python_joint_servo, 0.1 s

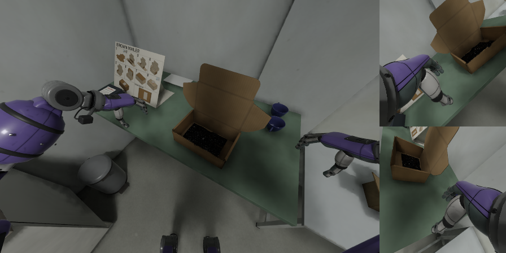R joints 1 35 47 129 66 -95 -18, 312 -396 992, 0 0 -100, 96 29 0, 83, tips 15 -2 124, 21 95 125, 4 95 126, -13 96 122. L joints 45 57 -23 111 75 -61 -15, 485 218 997, 12 -12 -99, -70 70 -17, 73, tips 15 -3 124, 21 -91 125, 4 -91 125, -12 -91 122. Torso joints 484. Base. Head 0 51. Camera 134 0 1370, 63 0 -77, 0 -100 0
right.servo_j([0.014, 0.615, 0.816, 2.258, 1.144, -1.657, -0.321])
right.gripper.move(0.083)
right.move_thumb(0.015, -0.002, 0.124)
right.move_index(0.021, 0.095, 0.125)
right.move_middle(0.004, 0.095, 0.126)
right.move_ring(-0.013, 0.096, 0.122)
left.servo_j([0.783, 0.994, -0.404, 1.938, 1.317, -1.056, -0.265])
left.gripper.move(0.073)
left.move_thumb(0.015, -0.003, 0.124)
left.move_index(0.021, -0.091, 0.125)
left.move_middle(0.004, -0.091, 0.125)
left.move_ring(-0.012, -0.091, 0.122)
torso.move(0.484)
base.move(0.000, 0.000, 0.000)
head.move(0.000, 0.884)

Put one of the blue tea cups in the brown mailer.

right.servo_j([0.015, 0.614, 0.816, 2.258, 1.143, -1.656, -0.321])
right.move_thumb(0.015, -0.002, 0.125)
right.move_index(0.021, 0.096, 0.125)
right.move_middle(0.004, 0.096, 0.126)
left.servo_j([0.785, 0.994, -0.406, 1.936, 1.316, -1.058, -0.265])
left.move_thumb(0.015, -0.002, 0.124)
base.move(-0.006, -0.034, 0.076)
